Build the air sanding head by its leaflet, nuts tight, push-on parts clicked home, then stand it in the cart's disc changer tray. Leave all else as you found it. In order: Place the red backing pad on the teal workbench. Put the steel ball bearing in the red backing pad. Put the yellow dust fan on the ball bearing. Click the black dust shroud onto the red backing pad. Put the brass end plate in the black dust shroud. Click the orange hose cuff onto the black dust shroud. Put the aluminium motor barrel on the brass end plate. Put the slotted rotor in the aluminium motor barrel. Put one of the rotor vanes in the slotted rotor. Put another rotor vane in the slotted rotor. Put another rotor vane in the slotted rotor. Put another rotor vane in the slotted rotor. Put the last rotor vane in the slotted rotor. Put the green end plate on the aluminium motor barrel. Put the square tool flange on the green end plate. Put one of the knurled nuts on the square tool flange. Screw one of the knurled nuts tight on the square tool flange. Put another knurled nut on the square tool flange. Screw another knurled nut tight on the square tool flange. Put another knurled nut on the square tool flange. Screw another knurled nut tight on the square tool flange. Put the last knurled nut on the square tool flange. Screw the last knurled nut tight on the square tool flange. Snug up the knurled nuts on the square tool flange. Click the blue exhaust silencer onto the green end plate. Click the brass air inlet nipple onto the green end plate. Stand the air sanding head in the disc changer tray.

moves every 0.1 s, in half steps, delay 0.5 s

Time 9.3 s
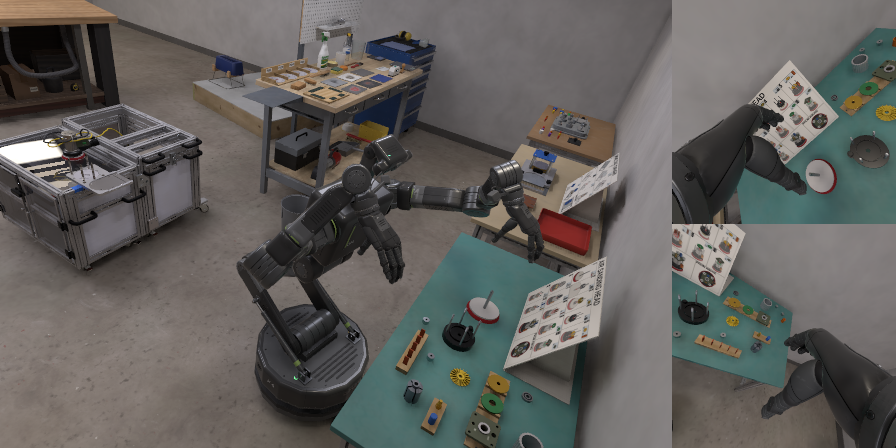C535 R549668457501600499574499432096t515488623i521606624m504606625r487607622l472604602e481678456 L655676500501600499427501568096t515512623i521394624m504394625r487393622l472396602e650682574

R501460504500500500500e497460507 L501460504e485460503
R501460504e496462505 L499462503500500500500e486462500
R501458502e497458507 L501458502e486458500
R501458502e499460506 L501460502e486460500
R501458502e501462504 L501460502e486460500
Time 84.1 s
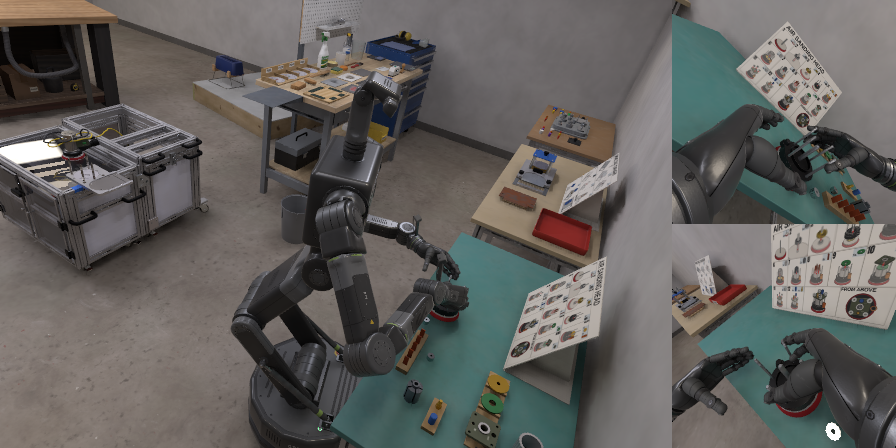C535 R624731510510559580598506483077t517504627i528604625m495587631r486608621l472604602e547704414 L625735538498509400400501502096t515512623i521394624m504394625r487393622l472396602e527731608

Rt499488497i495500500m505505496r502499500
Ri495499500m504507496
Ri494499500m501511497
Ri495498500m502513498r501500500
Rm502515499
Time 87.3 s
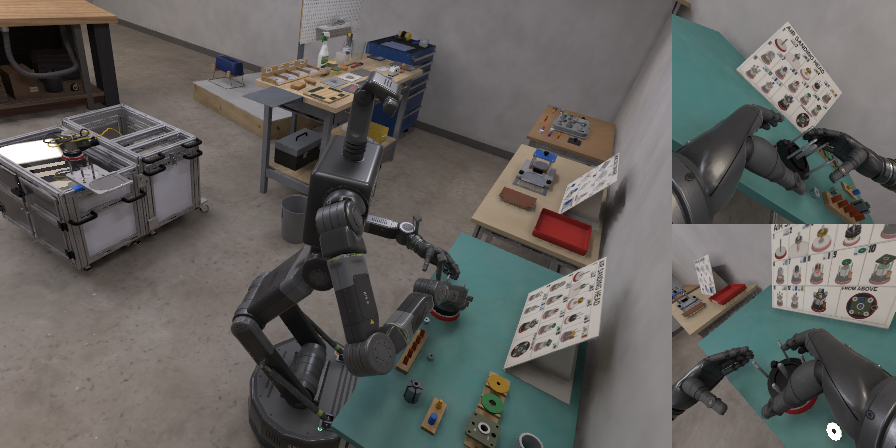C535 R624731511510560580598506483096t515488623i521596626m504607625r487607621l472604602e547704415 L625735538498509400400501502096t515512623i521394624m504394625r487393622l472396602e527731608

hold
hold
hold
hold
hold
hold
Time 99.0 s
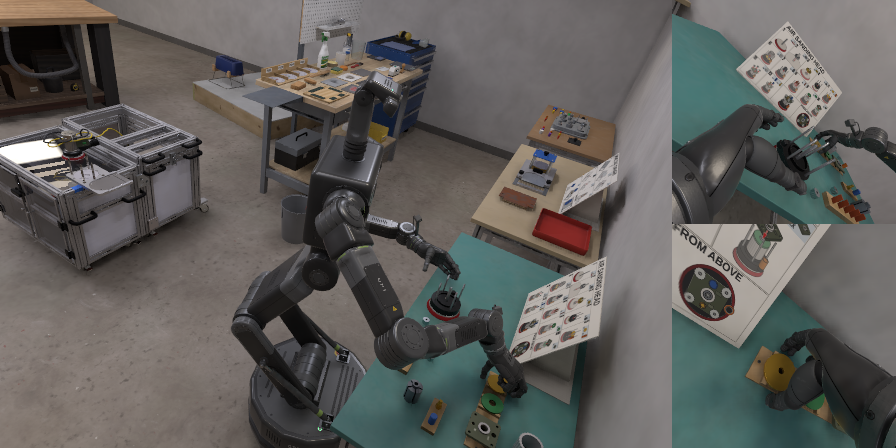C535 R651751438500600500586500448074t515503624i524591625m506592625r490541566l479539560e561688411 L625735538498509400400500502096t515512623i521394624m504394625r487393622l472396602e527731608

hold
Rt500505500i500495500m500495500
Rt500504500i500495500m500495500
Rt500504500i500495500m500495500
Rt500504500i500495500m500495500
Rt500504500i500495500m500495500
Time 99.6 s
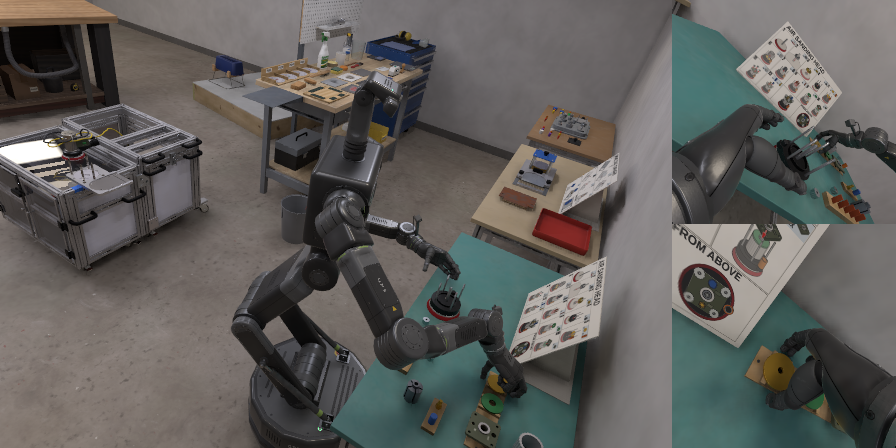C535 R651750437500600500585500448069t515505624i524588625m506589625r490541566l479539560e561688411 L625735538498509400400500502096t515512623i521394624m504394625r487393622l472396602e527731608

Rt500499500i500499500m500495500
Rt501503500i500499500m500499500r500500499
Rt501510500i499496500m500497499r500500497l500500498
Rt501516498i499493499m500495498
Rm500494498r500500497l500500497
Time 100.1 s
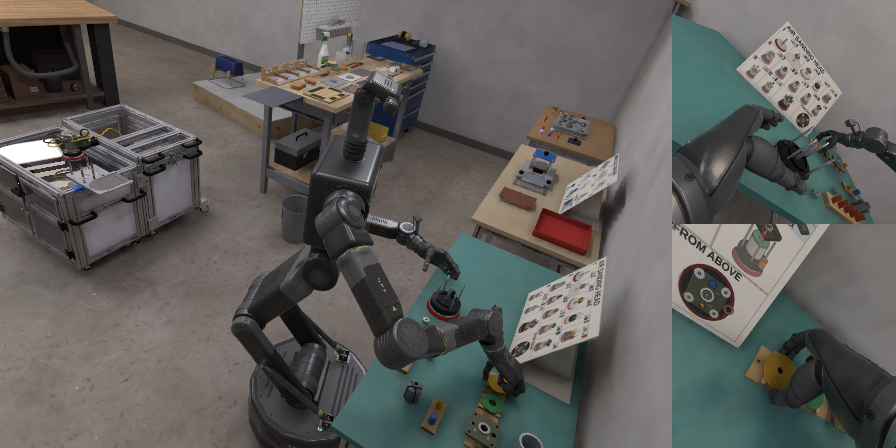C535 R651750437500600500586500448056t515510624i524581625m506581626r490541566l479539560e561688411 L625735538498509400400500502096t515512623i521394624m504394625r487393622l472396602e527731608

Rt501514498i500490499m500492498r500500497
Rr500500497l501500498
Ri499490499r500500497l501501498
Rr500500497l501501498
Rt501514499l500500498
R498492501i499491499m499493499r500501497l500500498
R498480501
R500456500
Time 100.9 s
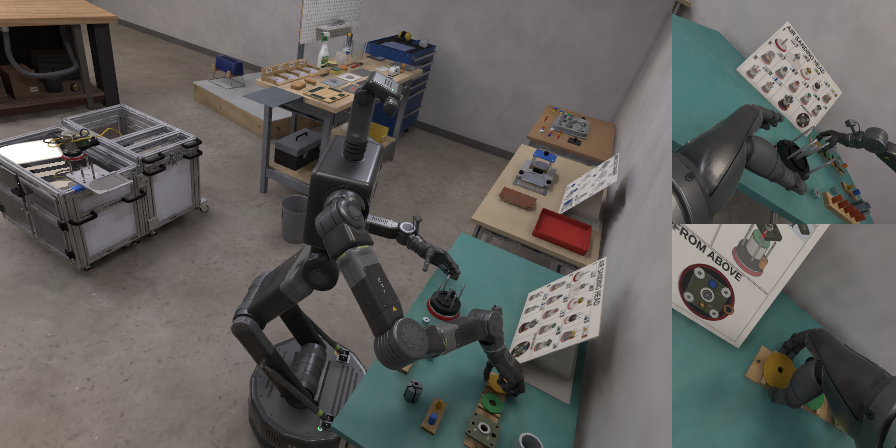C535 R651750437500600500586500448053t515513624i524580625m507580625r490540561l479540556e561688411 L625735538498509400400500502096t515512623i521394624m504394625r487393622l472396602e527731608

R499428503r499501499l500501499
R495406521500502500500
R488406552500508500500
R479420585500512500500t501515498r500501499l500501499
R470444611501516502500
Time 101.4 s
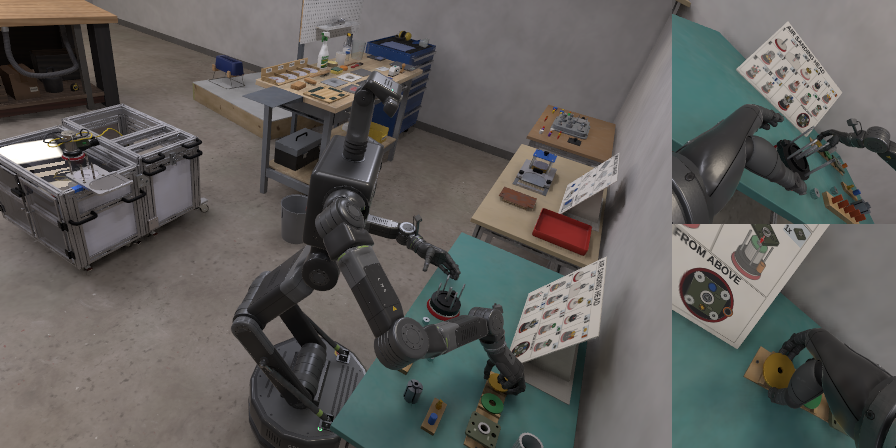C535 R650748437500600500585500448053t515512624i524580625m506579625r490541557l479540553e561688411 L625735538498509400400500502096t515512623i521394624m504394625r487393622l472396602e527731608

R463460625499518503500e564504550
R459470631499518503500e576482557
R459472631500518500500e585454563
R461472627500518500500e589436572
R461472627499518503500e589430589
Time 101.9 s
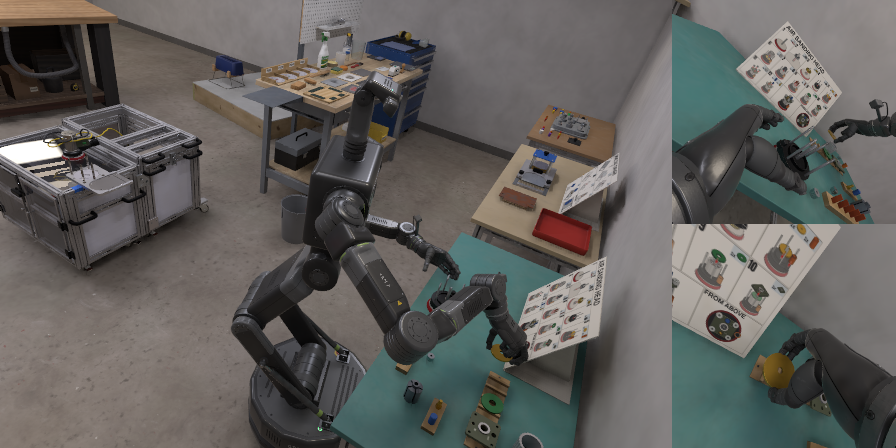C535 R647727450501600500582499443053t515512624i524580625m506579625r490542556l478542551e565682410 L625735538498509400400500502096t515512623i521394624m504394625r487393622l472396602e527731608

R460472628499520503500e584428607
R461482622500518500500e570432612
R462502614500516500500e555444615
R469520585501512502500e536460594
R483532546501508502500e518474558
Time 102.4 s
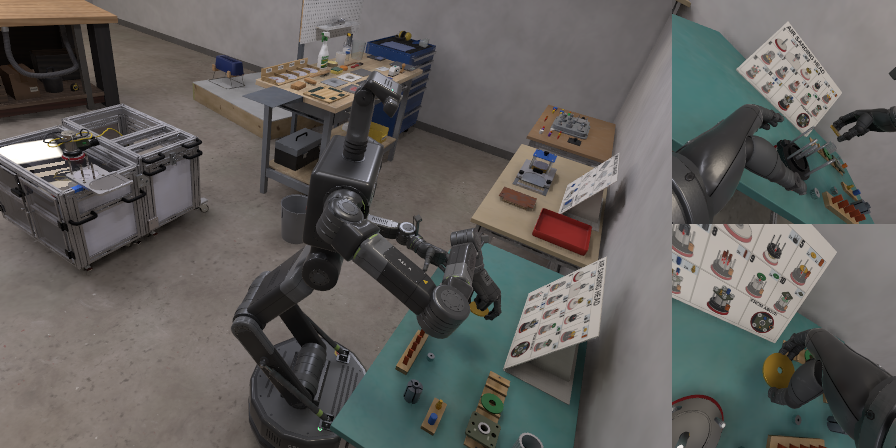C535 R636719483501600500572500430052t515512624i524580625m506579625r490542556l478542551e584674425 L625735538498509400400500502096t515512623i521394624m504394625r487393622l472396602e527731608

R493528515e507486524
R498514501
hold
hold
hold
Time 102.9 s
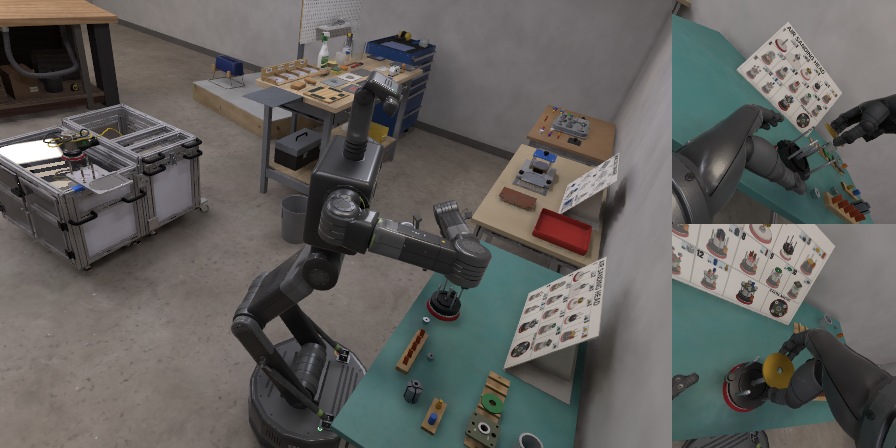C535 R627720511501600500561499421052t515512624i524580625m506579625r490542556l478542551e601659453 L625735538498509400400500502096t515512623i521394624m504394625r487393622l472396602e527731608

hold
hold
hold
hold
hold
R499498496
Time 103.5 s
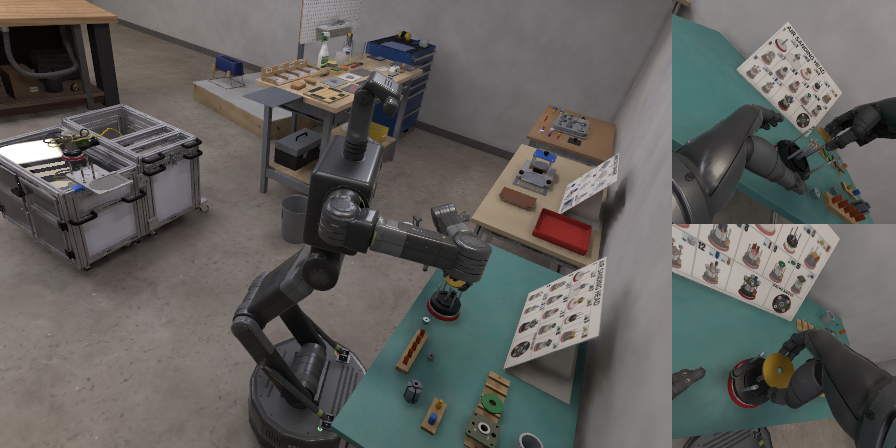C535 R627723512500600500560500420052t515512624i524580625m506579625r490542556l478542551e602657456 L625735538498509400400500502096t515512623i521394624m504394625r487393622l472396602e527731608

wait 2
R499498498
Rt500515498m501494499r500501500
R499500498
R497512499e502492506
R496526498e502488510
R496528498e502496510
R497526499 Le498502494
R497522499
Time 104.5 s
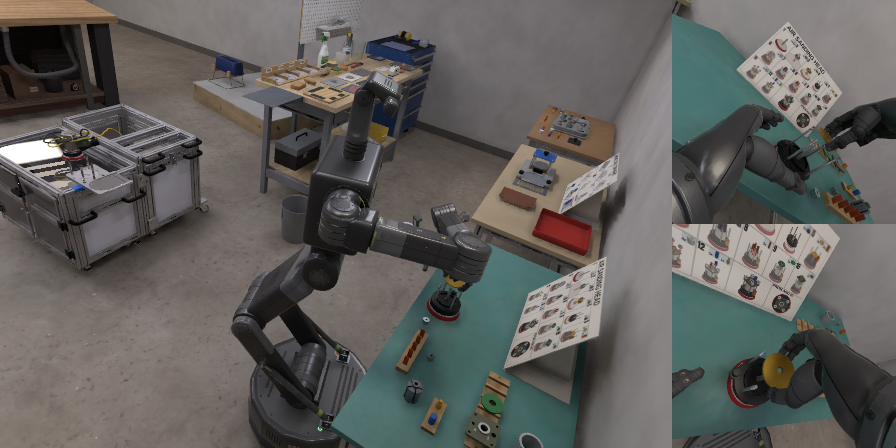C535 R627723511500600500560500420052t515512624i524580625m506579625r490543556l478542551e602657456 L625735538498509400400500502096t515512623i521394624m504394625r487393622l472396602e527731608

R499518498
R499520498
R497524499
R497532499
R499540498
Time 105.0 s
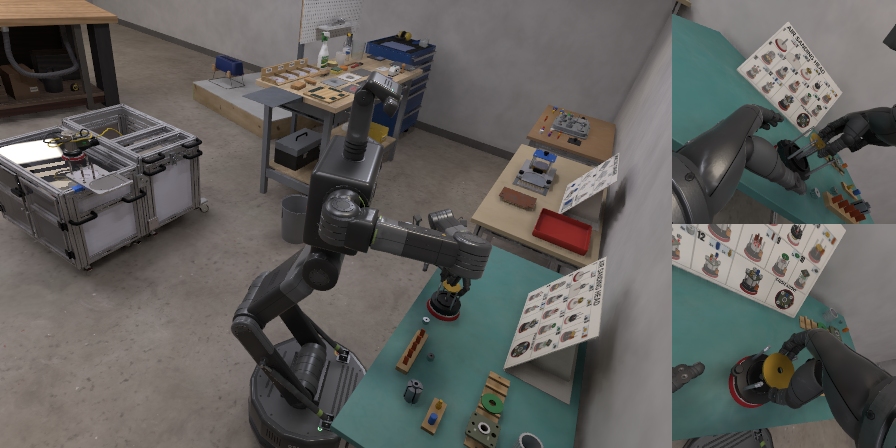C535 R626729512500600500560500420052t514512624i524580625m507579625r490543556l478542551e602657458 L625736538498509400400500502096t515512623i521394624m504394625r487393622l472396602e527731607

R499534498
R499524498
hold
Rt502514498
R500502500
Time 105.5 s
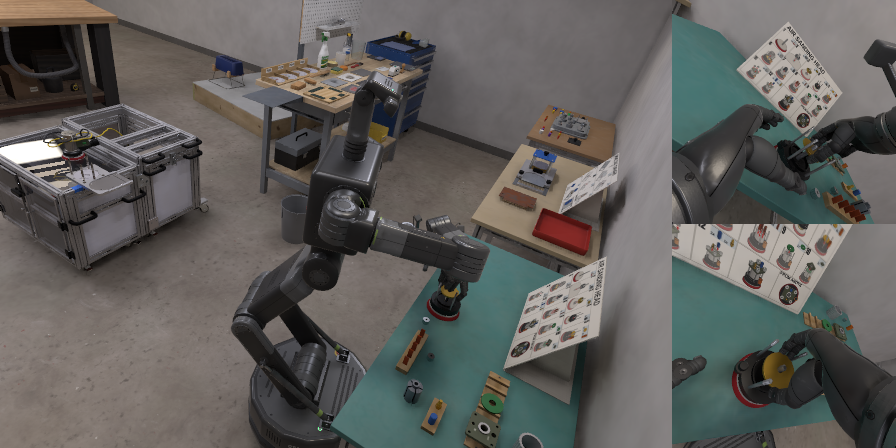C535 R626735512500600500560500420052t514513624i524580625m507579625r490543556l478542551e602661459 L625735538498509400400500502096t515512623i521394624m504394625r487393622l472396602e527731607

hold
Rt501511499i499493499m500496500
Rt500504500i500498500m500499500
Rt500499500i500501500m500501500
R499502498t500499500i500501500m500502500
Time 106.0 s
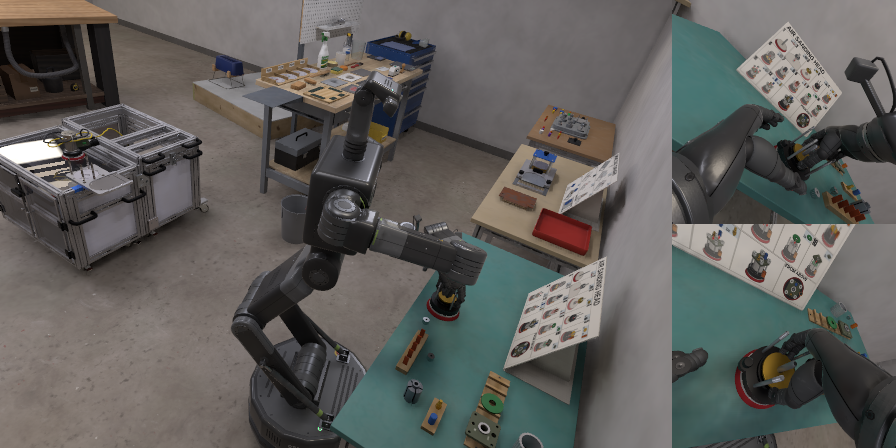C535 R626741512500600500560500420052t514513624i524580625m507579625r490543556l478542551e602664460 L625735538498509400400500502096t515512623i521394624m504394625r487393622l472396602e527731607

Rt500498500i500502500m500502500
Rt500498500i500502500m500503501
Rt500495500i500506500m500507501r500499501l500499501
Rt500494500i500507500m500511501r500500503l500500503
Rm500513501r500499504l500499504
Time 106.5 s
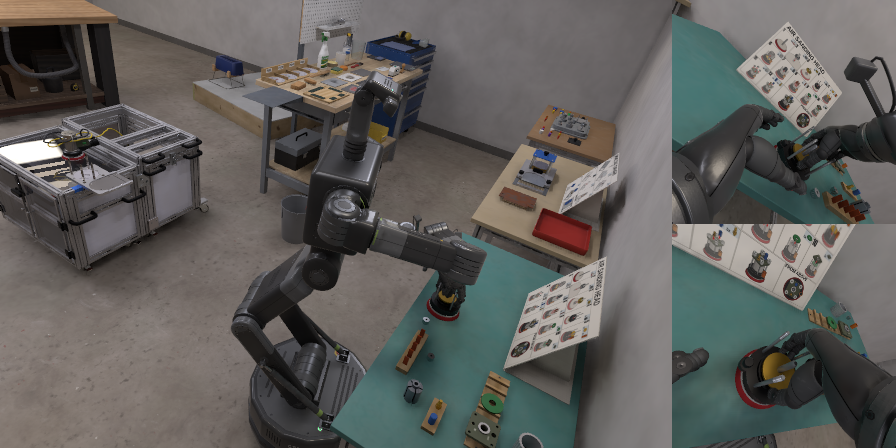C535 R626741512500600500560499420055t515511624i524581625m507579624r490543556l478542551e602664460 L625735538498509400400500502096t515512623i521394624m504394625r487393622l472396602e527731607

Rt500498500i499502500m500507500r500499503l501498506
Rm500500501r500497504
Rm500497500r500498504l500500502
Rr500498503l500500502
Rr500500502
